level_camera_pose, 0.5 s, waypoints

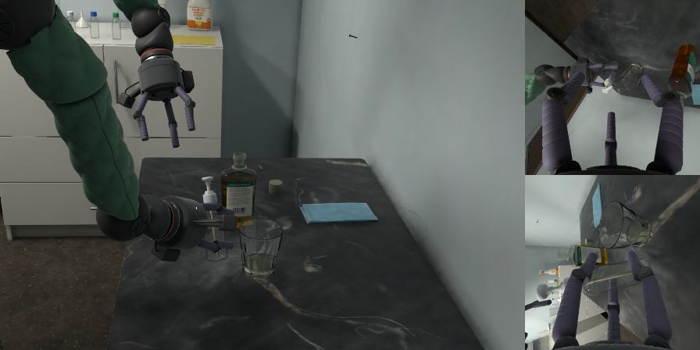R -49 547 953, 54 47 70, 45 54 -71, 51. L -153 429 1090, 24 75 -62, 8 62 78, 88. Camera 648, 2 42 91, 100 -5 0
R488637488554547570545554429051 L462607523524575438508562578088

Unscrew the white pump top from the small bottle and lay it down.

R482636495552554566552541425042 L468610515522581446543542580084
